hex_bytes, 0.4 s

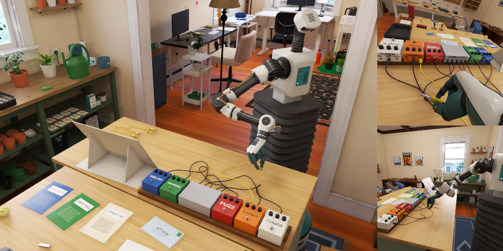R 348 939 1298, 20 93 -31, -88 3 -48, 3, tips 15 33 124, 16 57 126, 7 45 64, -10 42 57, -22 42 52. Base. Camera 1051, 0 48 88, 100 0 0

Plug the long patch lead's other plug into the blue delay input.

8789AF7E07477FCA16FFF800800800800800800800800800800800800800800800800800800
